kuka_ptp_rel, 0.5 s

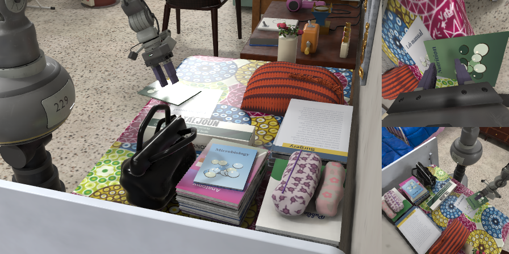R joints -82 66 -22 103 -29 15 30, 324 385 50, 43 -14 -89, -84 29 -46, 45. Torso joints 180. Camera 886 -980 769, -29 80 -52, 95 32 -4

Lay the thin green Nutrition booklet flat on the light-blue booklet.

PTP_REL {A1 -20.70, A2 12.06, A3 -6.09, A4 -8.30, A5 3.62, A6 18.08, A7 13.31}
